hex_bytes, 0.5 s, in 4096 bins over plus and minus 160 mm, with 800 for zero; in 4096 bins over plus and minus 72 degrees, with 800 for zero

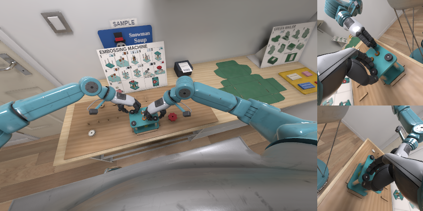R -15 484 236, -5 100 0, -99 -5 -13, 32, tips 15 23 124, 23 70 125, 6 70 125. L -143 485 273, 4 100 0, -99 4 -14, 31, tips 14 -23 124, 24 -69 126, 7 -70 125. Base. Camera 623, 0 85 53, 100 0 0

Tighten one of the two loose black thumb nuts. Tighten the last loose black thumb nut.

7FE7FF84C7FF8334E1AAF80080080080D7FE8008008008008097F783F8087CF4E4AB48008008008007F37FD800800800800800800
